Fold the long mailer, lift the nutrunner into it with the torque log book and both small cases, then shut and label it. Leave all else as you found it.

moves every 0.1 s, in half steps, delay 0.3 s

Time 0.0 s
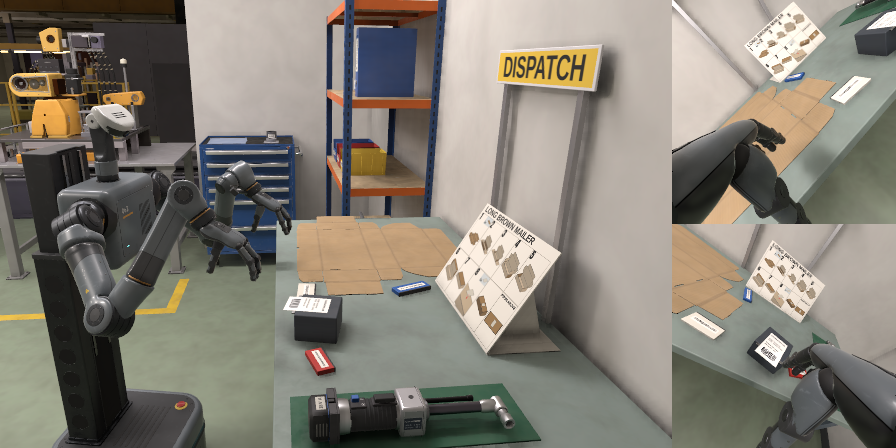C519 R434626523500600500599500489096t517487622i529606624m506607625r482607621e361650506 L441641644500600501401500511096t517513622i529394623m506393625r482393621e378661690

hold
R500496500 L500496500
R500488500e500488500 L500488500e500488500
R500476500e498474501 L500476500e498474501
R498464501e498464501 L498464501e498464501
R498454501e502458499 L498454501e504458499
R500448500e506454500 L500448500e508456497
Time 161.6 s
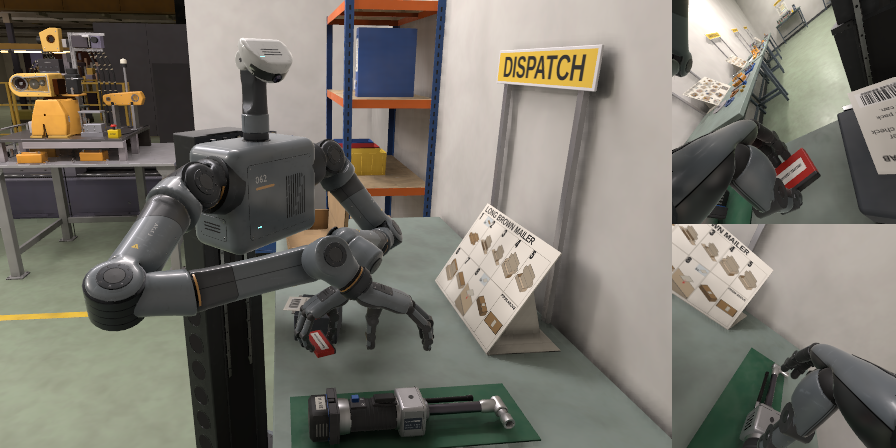C519 R527628448517599499599483500088t516495624i528598625m506599625r483598621e410591420 L488653491500600499592501538040t517484624i526428625m506428625r485428621e534622581

R491502484497440503500
R491500484497440505500
R491502484496440506500
R490502489496438506500
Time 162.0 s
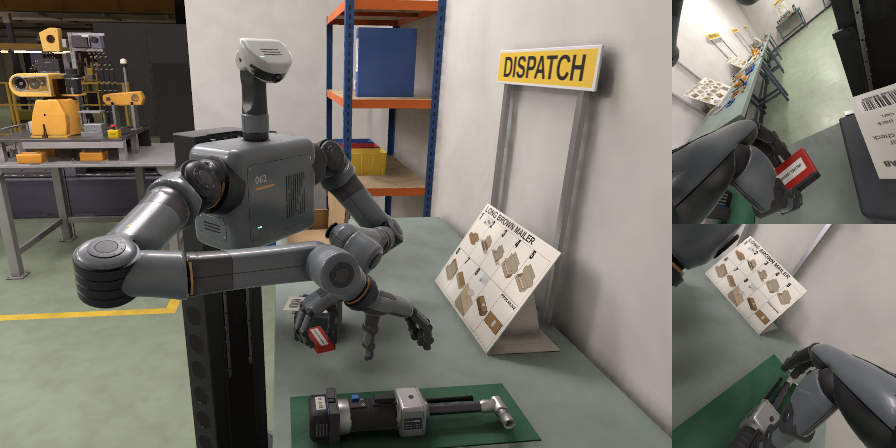C519 R525629445513599502591487540088t516495624i528599625m506599625r483599621e409579417 L487651491500600499593501538040t517484624i526428625m506428625r485428621e534622581

R490502489496438506500
R492502488496438506500
R490504489496440506500
R489504487496440506500
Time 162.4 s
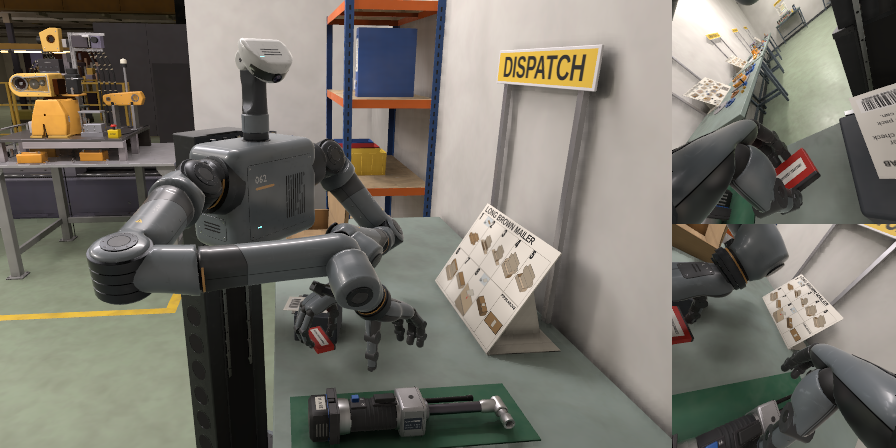C519 R523630442509600504563492577088t516495624i528599625m506599625r483599621e416577415 L488651491500600499593501538040t517484624i526428625m506428625r485428621e534622581

R489504487494438508500
R489504487494438508500
R490504489496444506500
R494502494497466503500 Lt500483497i499510498r500503499
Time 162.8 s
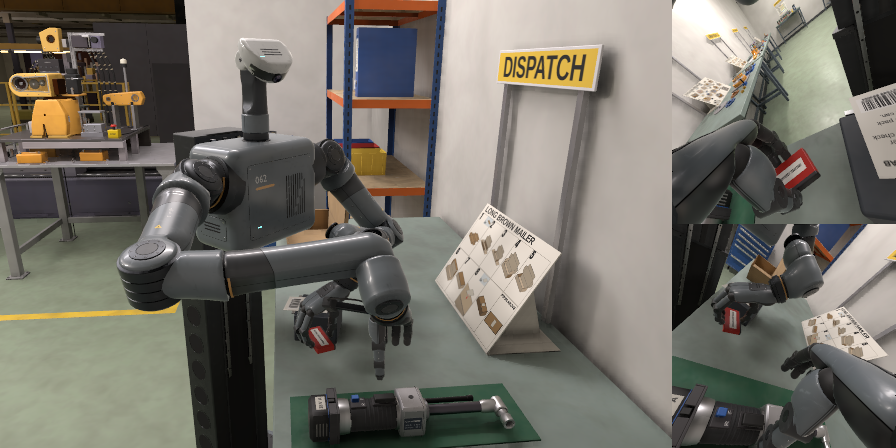C519 R521630439504600503522496598088t516495624i528599625m506599625r483599621e427580416 L487651491500600499593501538040t517484624i526428625m506428625r485428621e534622581

hold
R497500499
hold
R500508500
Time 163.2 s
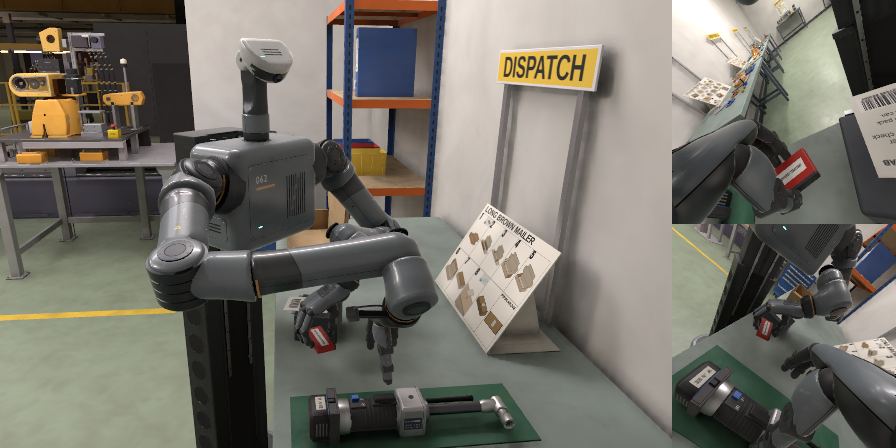C519 R519631437500600501489499599088t516495624i528599625m506599625r483599621e437581417 L488651491500600499593501538040t517484624i526428625m506428625r485428621e534622581

R503542497
R502578493
R502590493e508530510
R502584493
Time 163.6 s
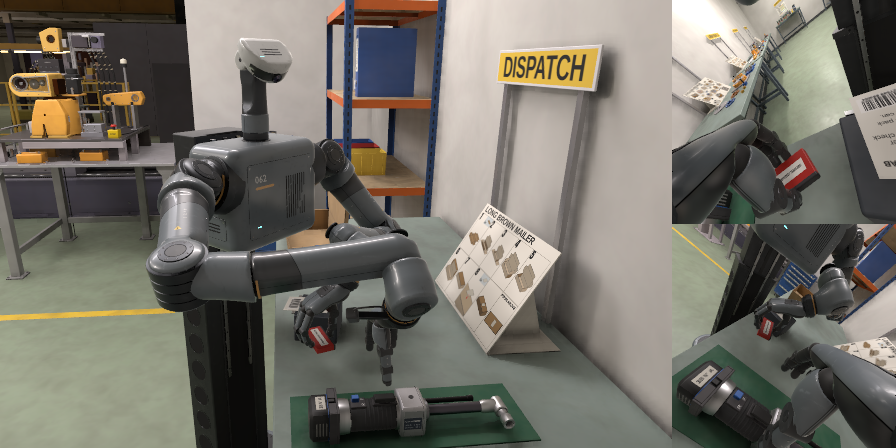C519 R519633437500600501489499599088t516495624i528599625m506599625r483599621e438581417 L487651491500600499593501538040t517485624i526428625m506428625r485428621e534622581

R501570497
R498558501
R499544503
R500532500
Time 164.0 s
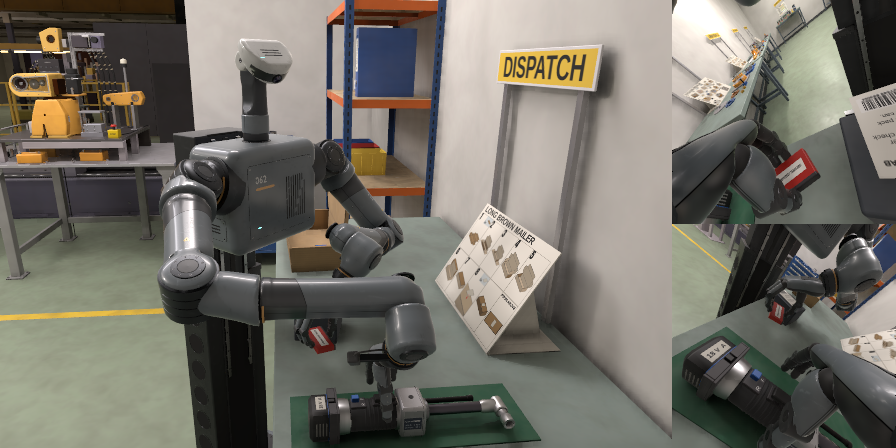C519 R519652435499600501490499599088t516495624i528599625m506599625r483599621e440587420 L488651491500600499592501538040t517485624i526428625m506428625r485428621e534622581

R500528500
R500524500
R501514502
hold
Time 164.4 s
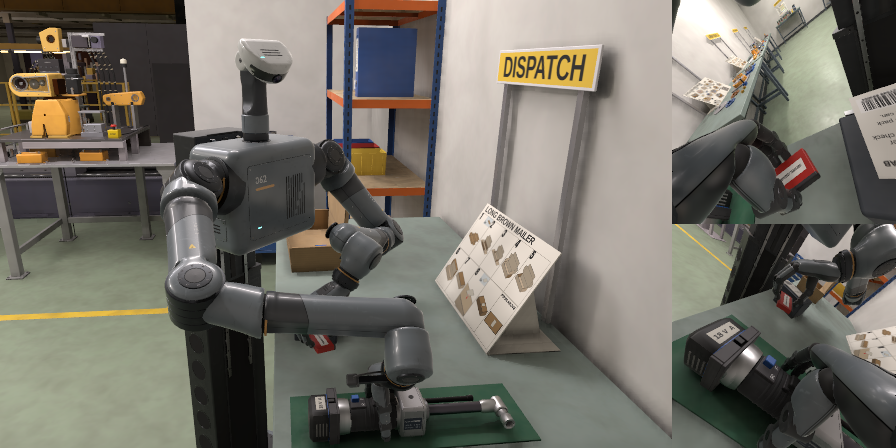C519 R519661435500600501490499599088t516495624i528599625m506599625r483599621e441592422 L488651491500600499593501538040t517485624i526428625m506428625r485428621e534622581

hold
hold
hold
hold
hold
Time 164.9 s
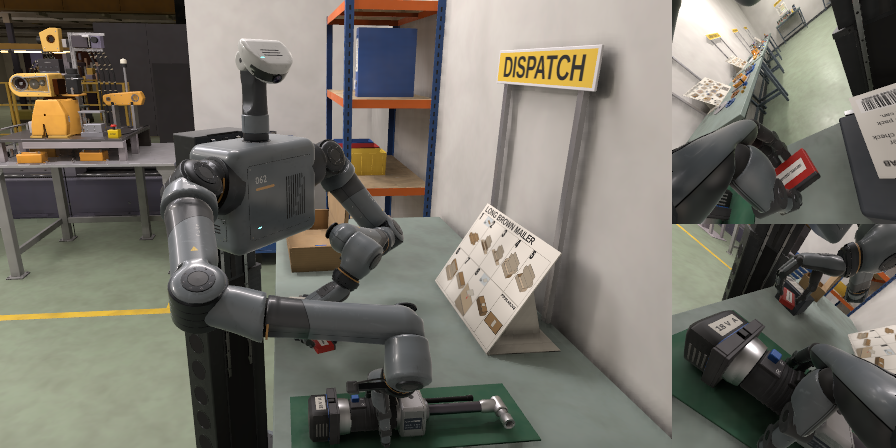C519 R519664435500600501490499599088t516495624i528599625m506599625r483599621e442593423 L488651491500600499593501538040t517485624i526428625m506428625r485428621e534622581

R501498502
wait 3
Rt500505500i500495500m500496500r500496500
hold
Ri500496500m500496500r500496500
Rt500504500i500496500m500495500r500496500
Rt500504500i500496500m500495500r500496500
Rt500504500i500496500m500495500r500496500 Lt502482497
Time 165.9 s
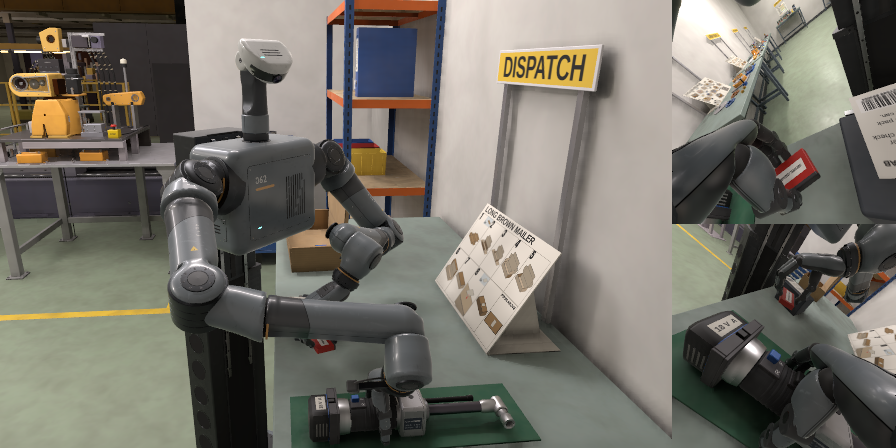C519 R520663435500600501490499599080t517499624i528594625m506596625r483596621e442593423 L488651491500600499593501538040t517485624i526428625m506428625r485428621e534622581

Rt500504500i500496500m500495500r500495500
Rt500504500i500496500m500495500r500495500
Rt500504500i500496500m500495500r500500499
Rt500504500i500496500m500495500r500501500
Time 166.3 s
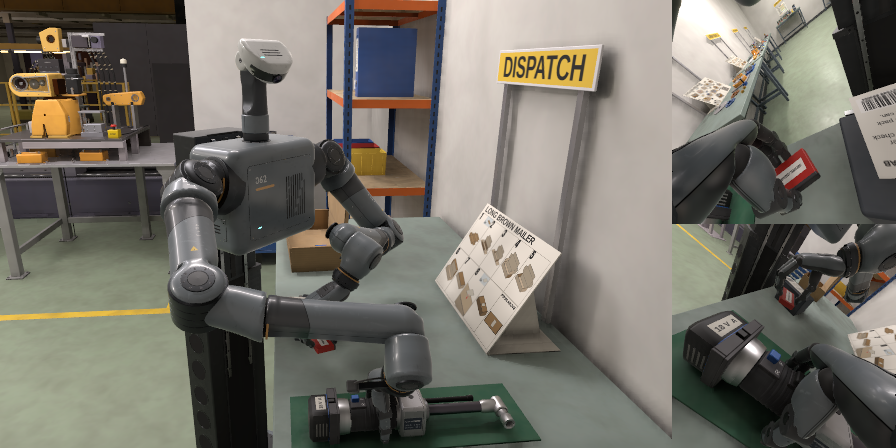C519 R520663435500600501490499599070t517503624i527590625m506590625r483591621e442593423 L488651491500600499593501538040t517484624i526428625m506428625r485428621e534622581

Rt500504500i500496500m500495500
Rt500504500i500496500m500495500
Rt500504500i500495500m500495500
Rt500504500i500495500m500499500
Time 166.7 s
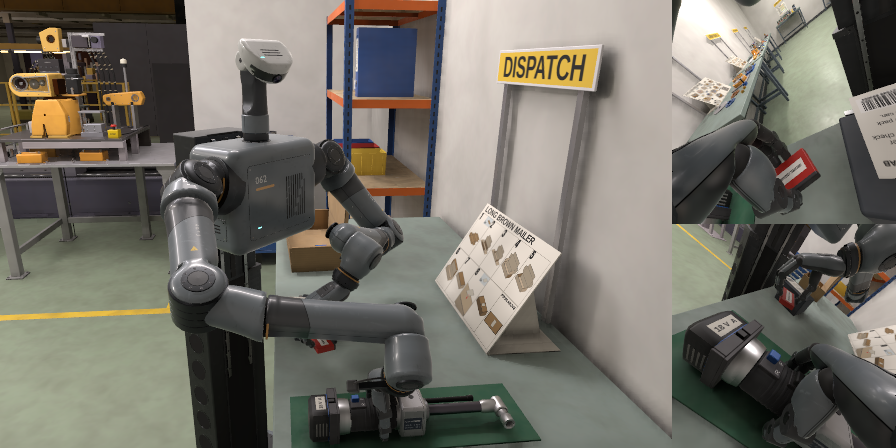C519 R520663435500600501489499599060t517508624i527585625m506584625r484590621e442593423 L488651491500600499592501538040t517484624i526428625m506428625r485429621e534622581

Rt500504500i500500499
Ri500501500m500501500
Rt500503500
Rt500503500
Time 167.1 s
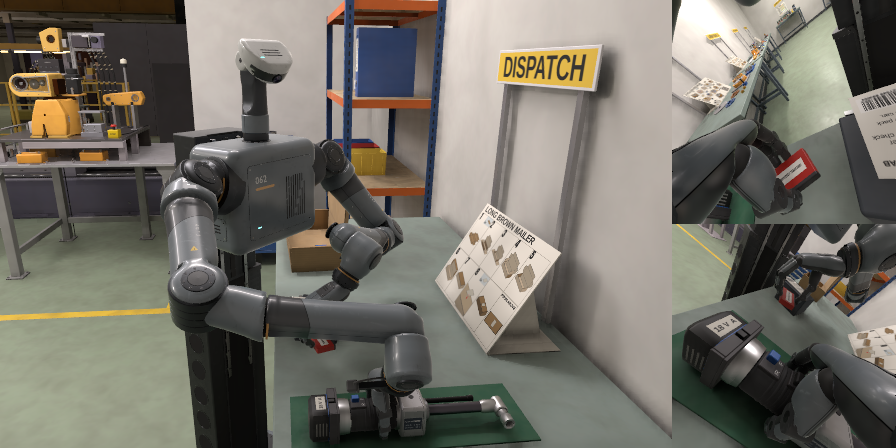C519 R519663436500600501489499599052t517512624i527581625m506581625r484591621e442593423 L488651491500600499592501538040t517484624i526428625m506428625r485429621e534622581

Rt500503500
Rt500503500
Rt500503500
Rt500499500
Rt501511498i499493499m500495499r500498500
Rt502523494i499486498m500492498r500497500
Rt503531491i499482497m500489497r500495500
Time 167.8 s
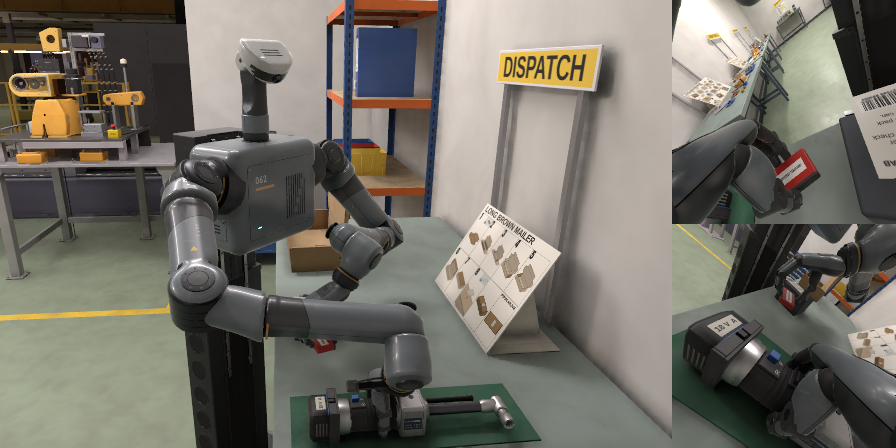C519 R520663435500600501490499599049t517517624i527582625m506583625r483591621e442593423 L488651491500600499593501538040t517484624i526428625m506428625r485429621e534622581

Rm500490498r500495500
Rt502530491i499481497m500488498r500494500
hold
hold
Rt503530491m500489498
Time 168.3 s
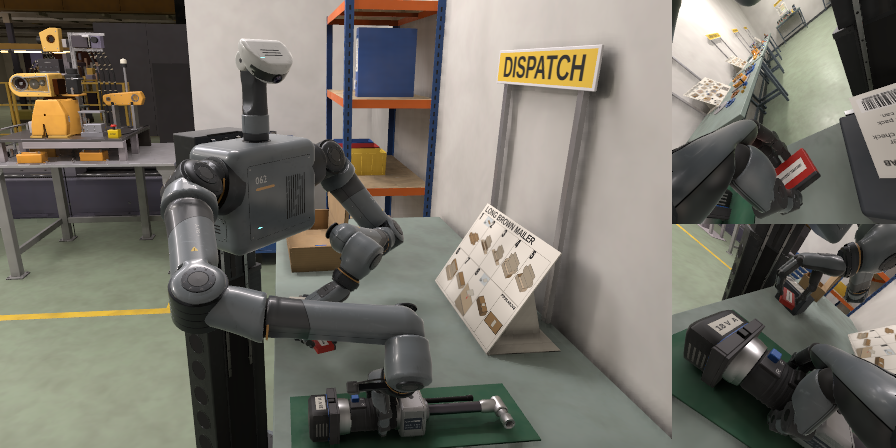C519 R519664435500600501489499599043t517521623i527580624m506580624r484589621e442594423 L488651491500600499593501538040t517484624i526428625m506428625r485429621e534622581

hold
hold
hold
R500496500
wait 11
R498476501
R498456501
R501438502
R501420504e493466485
R499412504e493464485
